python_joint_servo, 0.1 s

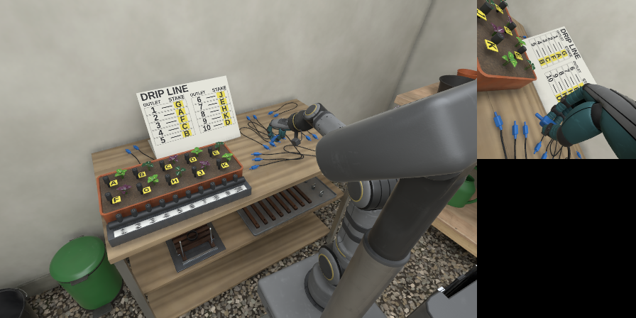R joints 8 -4 -9 102 42 42 -70, 517 -47 1012, 31 -5 -95, 85 46 26, 6, tips 14 30 104, 18 49 105, 5 49 105. Torso joints 394. Base. Camera -146 396 1544, 71 -32 -63, -41 -91 0
arm.servo_j([0.138, -0.066, -0.160, 1.787, 0.728, 0.737, -1.218])
arm.gripper.move(0.006)
arm.move_thumb(0.014, 0.030, 0.104)
arm.move_index(0.018, 0.049, 0.105)
arm.move_middle(0.005, 0.049, 0.105)
torso.move(0.394)
base.move(0.000, 0.000, 0.000)

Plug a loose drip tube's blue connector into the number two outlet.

arm.servo_j([0.120, -0.137, -0.186, 1.829, 0.850, 0.726, -1.493])
arm.gripper.move(0.000)
arm.move_thumb(0.019, 0.064, 0.084)
arm.move_index(0.016, 0.025, 0.093)
arm.move_middle(0.004, 0.036, 0.098)
